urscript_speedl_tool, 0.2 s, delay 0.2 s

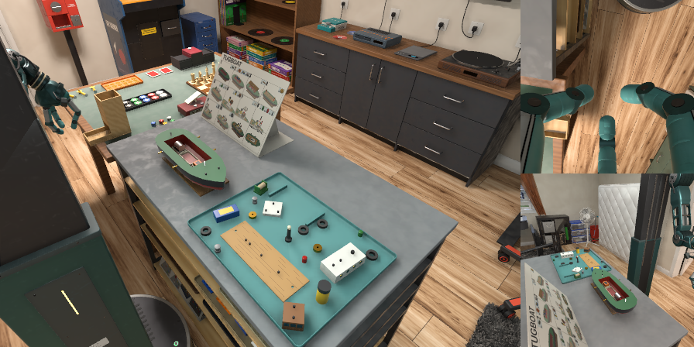R -678 582 988, 0 100 0, -94 0 -35, 34, tips 0 -25 153, 22 12 152, -22 13 153. Base. Camera 1586, 0 63 78, 100 0 0

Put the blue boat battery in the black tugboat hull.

speedl(in_tool([0.000, 0.000, 0.000, 0.00, 0.00, 0.00]), a=5)
rq_move(197)
set_thumb([0.000, 0.000, 0.000])
set_index([0.000, 0.000, 0.000])
set_middle([0.000, 0.000, 0.000])
set_base([-0.001, 0.000, -0.40])
